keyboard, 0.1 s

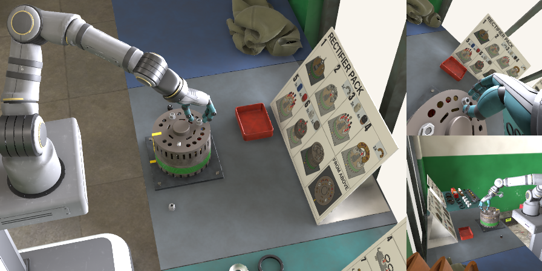R -36 1135 1023, -1 100 1, 100 1 5, 21, tips 13 23 104, 20 56 105, 6 56 105. Base. Camera 1279, -2 76 65, 100 2 0

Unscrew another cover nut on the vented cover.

> e11 x1
